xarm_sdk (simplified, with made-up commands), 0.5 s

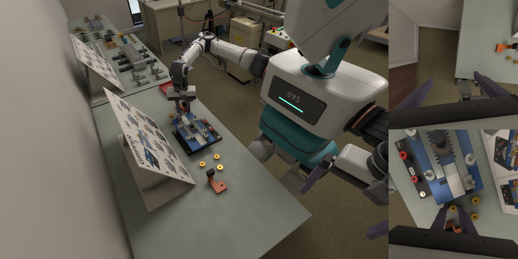R 395 -366 15, 0 0 -100, 86 -51 0, 33. L 346 293 207, 0 0 -100, 23 -97 0, 128. Base. Camera 684 266 651, -32 -60 -73, -85 52 -5
right.set_servo_cartesian([394.6, -365.5, 15.3, -179.9, -0.2, 59.6])
right.set_gripper_position(218)
left.set_servo_cartesian([345.8, 293.0, 207.2, -180.0, -0.2, 13.2])
left.set_gripper_position(850)
base.move(0.0, 0.0, 0.0)

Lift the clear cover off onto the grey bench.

right.set_servo_cartesian([394.6, -365.6, 34.8, -179.9, -0.1, 59.6])
right.set_gripper_position(224)
left.set_servo_cartesian([345.9, 293.0, 207.1, -180.0, -0.2, 13.3])
base.move(-0.1, 0.0, 0.0)
